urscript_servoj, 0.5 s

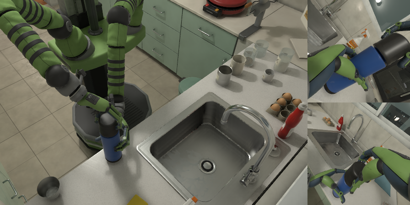R joints 53 22 42 105 2 22 -54, 643 -382 240, 13 7 -99, 88 45 15, 77, tips 14 -3 147, 23 87 144, 6 89 144. L joints -51 86 -14 79 18 -60 81, 644 -399 115, 34 -94 -1, -94 -34 0, 76, tips 15 3 146, 23 -87 145, 6 -88 145. Torso joints 498. Camera 1202 -651 1046, -48 44 -76, 67 74 1
servoj([0.9306, 0.3762, 0.7408, 1.8267, 0.0296, 0.3831, -0.9375]) # right
rq_move(90) # right
set_thumb([0.014, -0.003, 0.147]) # right
set_index([0.023, 0.087, 0.144]) # right
set_middle([0.006, 0.089, 0.144]) # right
servoj([-0.8970, 1.5066, -0.2369, 1.3719, 0.3092, -1.0557, 1.4187]) # left
rq_move(91) # left
set_thumb([0.015, 0.003, 0.146]) # left
set_index([0.023, -0.087, 0.145]) # left
set_middle([0.006, -0.088, 0.145]) # left
set_torso([0.498])

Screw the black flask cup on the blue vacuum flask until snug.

servoj([0.6040, 0.2691, 0.3858, 1.9329, -0.0963, 0.1814, -0.5303]) # right
rq_move(122) # right
set_thumb([0.018, 0.022, 0.150]) # right
set_index([0.021, 0.059, 0.139]) # right
set_middle([0.006, 0.074, 0.142]) # right
servoj([-0.8988, 1.5058, -0.2369, 1.3715, 0.3177, -1.0539, 1.4124]) # left
rq_move(124) # left
set_thumb([0.016, -0.023, 0.149]) # left
set_index([0.022, -0.060, 0.140]) # left
set_middle([0.006, -0.074, 0.141]) # left
